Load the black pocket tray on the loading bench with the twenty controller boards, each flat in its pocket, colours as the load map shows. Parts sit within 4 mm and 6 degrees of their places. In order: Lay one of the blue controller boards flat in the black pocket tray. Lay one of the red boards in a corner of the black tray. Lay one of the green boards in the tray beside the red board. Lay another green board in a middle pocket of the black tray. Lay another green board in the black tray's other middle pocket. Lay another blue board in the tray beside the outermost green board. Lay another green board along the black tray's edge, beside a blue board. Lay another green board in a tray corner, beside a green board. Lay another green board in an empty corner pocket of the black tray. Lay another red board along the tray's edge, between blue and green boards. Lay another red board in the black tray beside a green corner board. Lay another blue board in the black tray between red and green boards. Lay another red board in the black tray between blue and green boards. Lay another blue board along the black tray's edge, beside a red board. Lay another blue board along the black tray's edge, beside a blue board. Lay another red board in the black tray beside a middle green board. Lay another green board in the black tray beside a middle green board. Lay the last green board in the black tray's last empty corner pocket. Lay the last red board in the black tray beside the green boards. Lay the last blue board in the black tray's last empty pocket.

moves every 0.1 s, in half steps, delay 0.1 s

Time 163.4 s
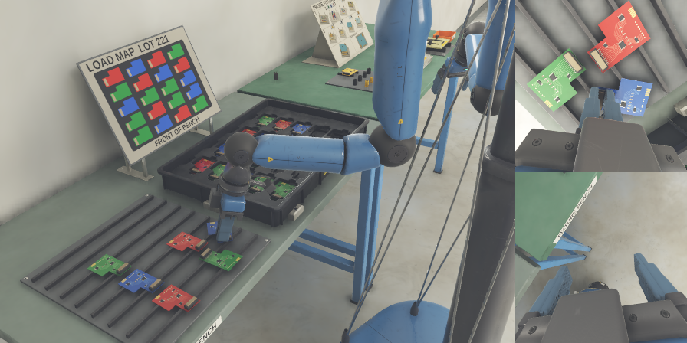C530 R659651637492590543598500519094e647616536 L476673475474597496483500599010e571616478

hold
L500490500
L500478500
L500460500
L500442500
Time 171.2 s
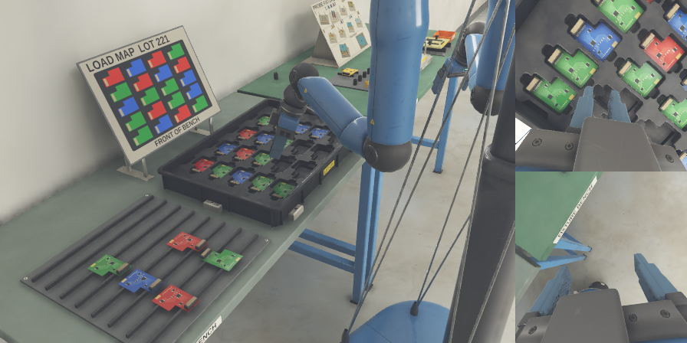C530 R659651637491590543598500519094e647616536 L508656540466594502504500600025e567616473

L446500401499476498500
L447500403500476500500
L448500401498476501500
L451500399497476499500
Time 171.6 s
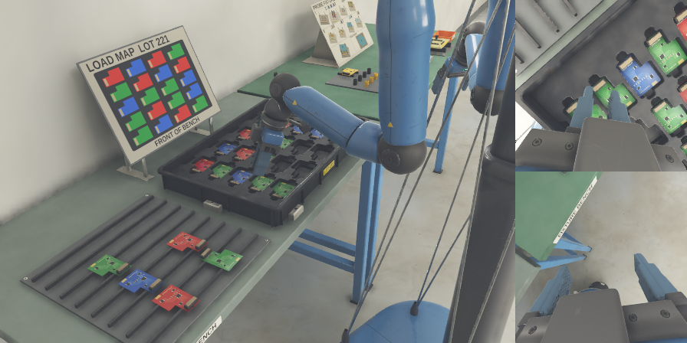C530 R659651637491590543598500519094e647616536 L496656518468595496486499599025e574616469

L453502398499478498500
L455502397499478498500
L457500397499476498500
L459500396498476501500
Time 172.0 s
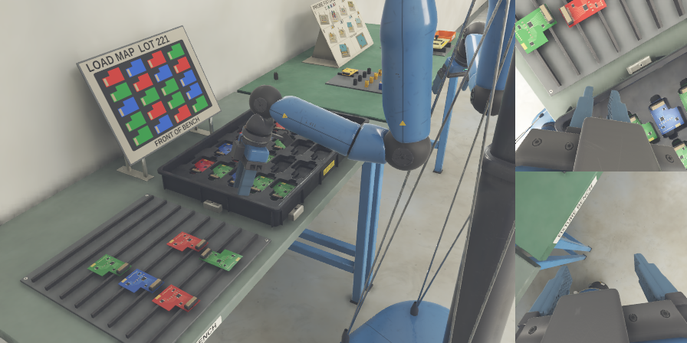C530 R659651637491590543598500519094e647616536 L486656496471595491469500595025e577616473

L460500393498476501500
L460500393499476498500
L462500394499474498500
L462502394499474498500
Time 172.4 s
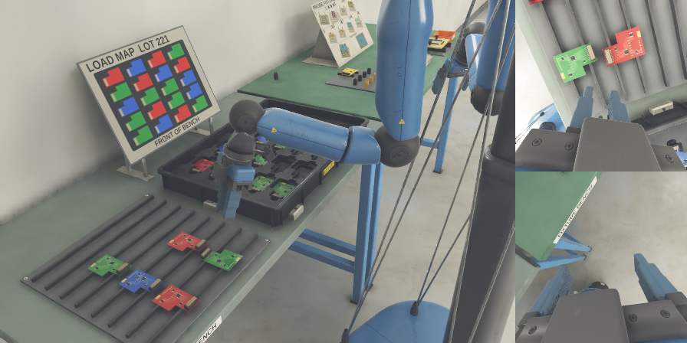C530 R659652637491590543598500519094e647616536 L478656473474596486452500588025e572616477

L464506393499474498500
L466510393499474498500
L466512393499472498500
L467518394501472497500
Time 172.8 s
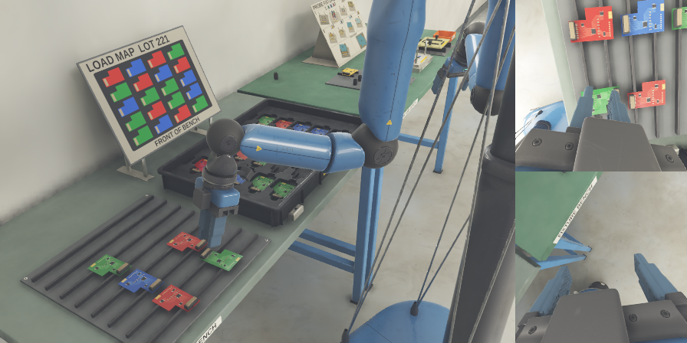C530 R659652637491590543598500519094e647616536 L471658449479596482435500576025e561617477

L466526399502474499500
L470532413500476500500
L478532429499480498500
L485528452500486500500
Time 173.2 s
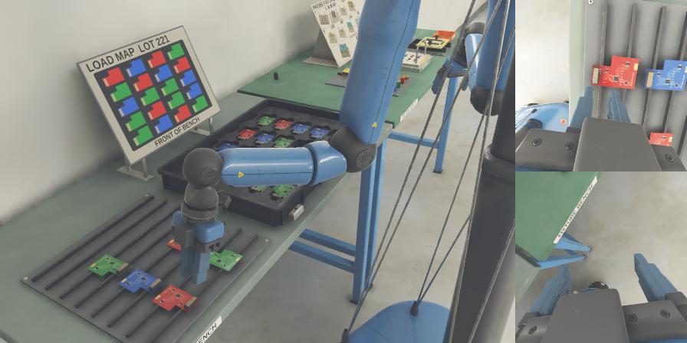C530 R659651637491590543598500519094e647616536 L465664429484597480422500563025e549615472

L490522472498492501500
L496512486498496501500
hold
hold
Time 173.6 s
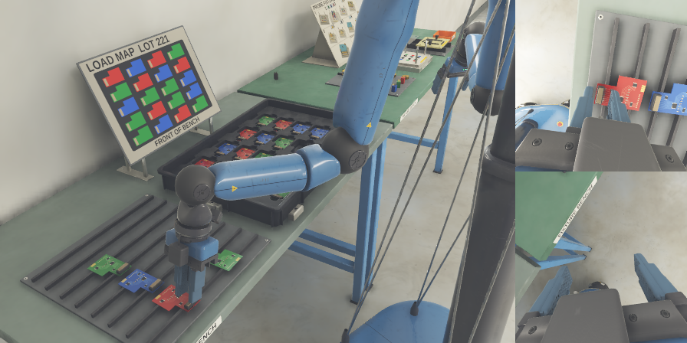C530 R659651637491590543598500519094e647616536 L463668423485597479419500558025e544614469

hold
L499512498
L499524498
L500522500
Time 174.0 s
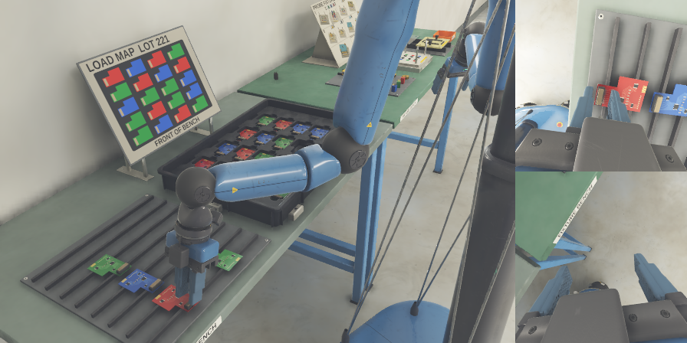C530 R659651637491590543598500519094e647616536 L463670423485597479419500558025e544614469

L500514500500502500500
hold
L500502500
L500500500500500500475
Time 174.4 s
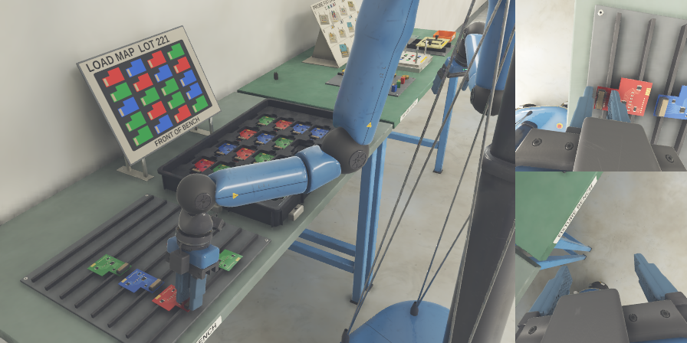C530 R659651637492590543598500519094e647616536 L463673423485597479419500559025e544614469

hold
hold
hold
hold
hold
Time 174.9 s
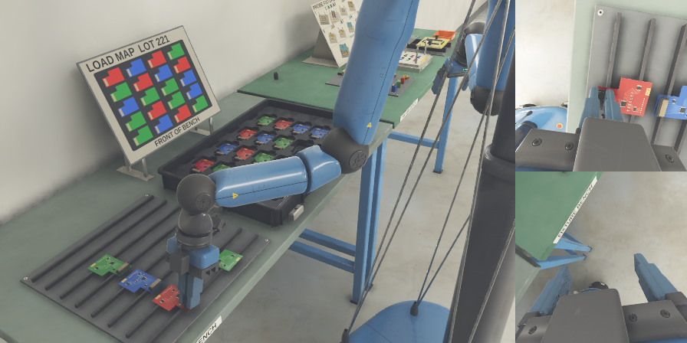C530 R659651637492590543598500519094e647616536 L463672423485597479419500559010e544614469

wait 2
L500484500
L500466504
L503454521500508500500
L507448541500516500500
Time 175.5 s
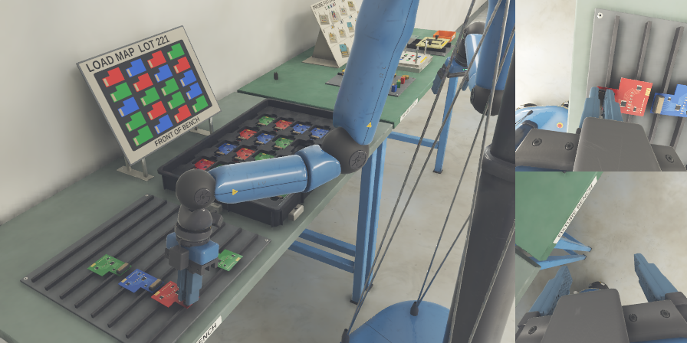C530 R659651637492590543598500519094e647616536 L463669424485597479419500559010e544614469

L514452566498526501500
L519460588499534503500
L521470598499536503500
L522480600499536503500
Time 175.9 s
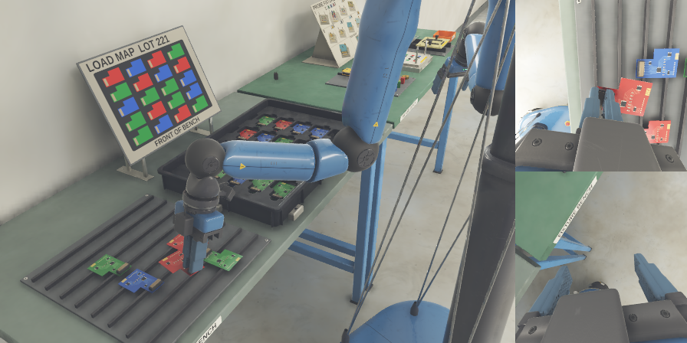C530 R659651637492590543598500519094e647616536 L465658437480596481432500573010e552616474

L523488601501536502500
L525492602501536502500
L528494603501536502500
L529498605501534502500
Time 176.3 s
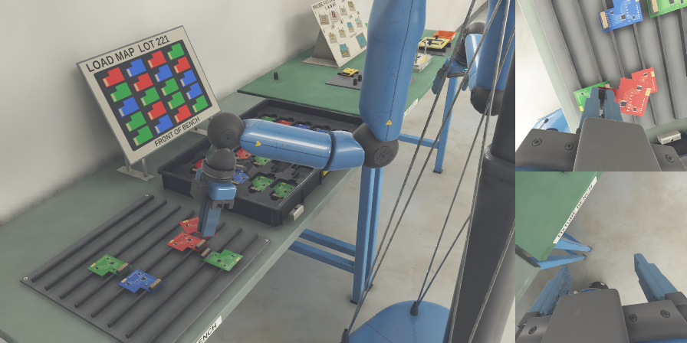C530 R659651637492590543598500519094e647616536 L470655460474596486454500589010e563617478

L531500605501534502500
L534500603501534502500
L538500601501534502500
L540502600501534502500
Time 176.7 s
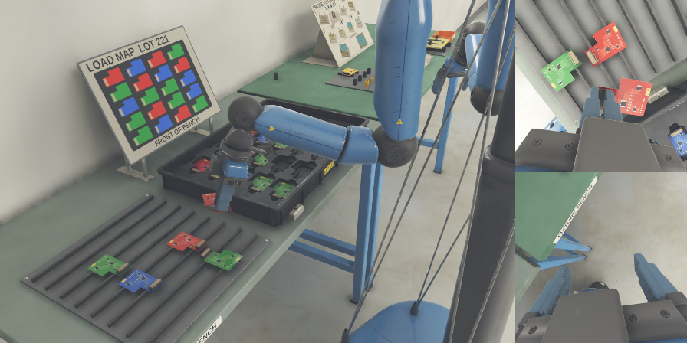C530 R659652637492590543598500519094e647616536 L477654483470595493478500598010e572616477

L540502600501534502500
L543502599503532501500
L545500598503532503500
L549500596503534503500
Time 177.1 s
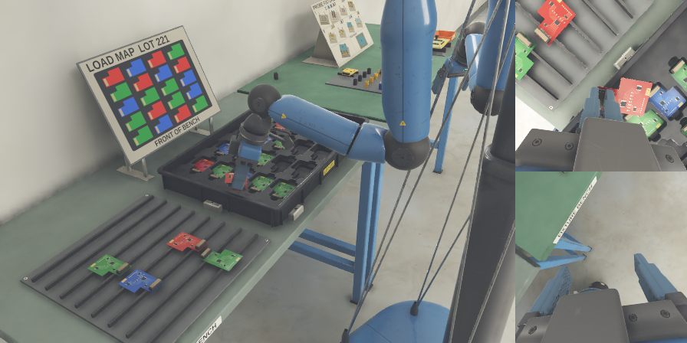C530 R659651637492590543598500519094e647616536 L486654505467595501503500600010e577616472

L552502597503534501500
L553504597503534501500
L554512594503536501500
L555520590503536501500
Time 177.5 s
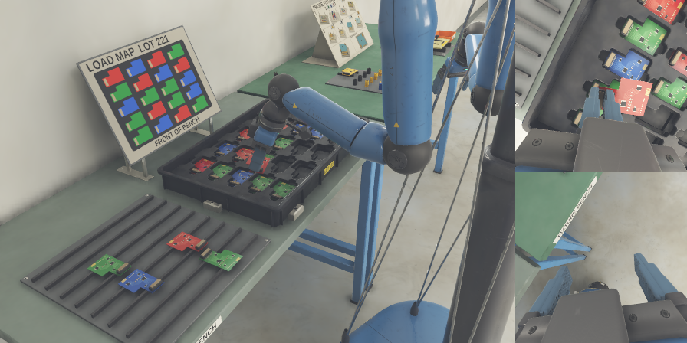C530 R659651637492590543598500519094e647616536 L497654526467594510528500596010e576615468

L547526578503530501500
L538532562503526501500
L527530543502518499500
L518524525502510499500
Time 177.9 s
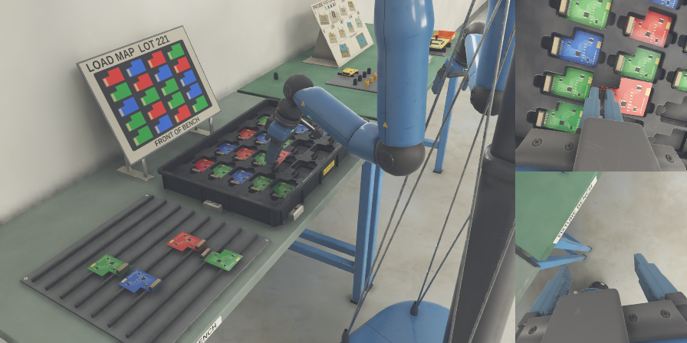C530 R659652637492590543598500519094e647616536 L508660543469593518550499587010e572616467

L509514511
L503506501500502500500
L500500500
hold
